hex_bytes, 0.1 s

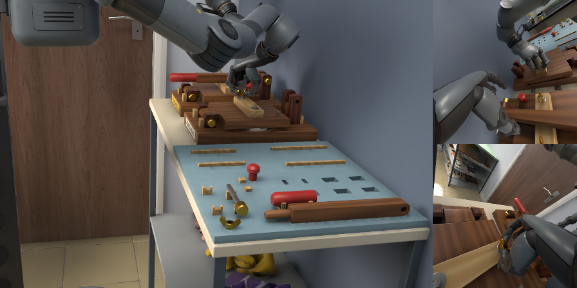R 94 353 1387, 0 100 7, -79 -5 62, 4, tips 17 29 108, 25 55 110, 6 45 63, -13 42 57. L 98 268 1583, 15 98 -14, -72 21 66, 56, tips 17 3 124, 28 -95 125, 6 -44 75, -13 -41 66. Base. Camera 1246, 2 34 94, 100 -6 0

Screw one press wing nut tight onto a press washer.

7F98038008127EA8B2FFF8008008008008008008008008008008008008008008008008008006B2800800800800800800800800800800800800800800800
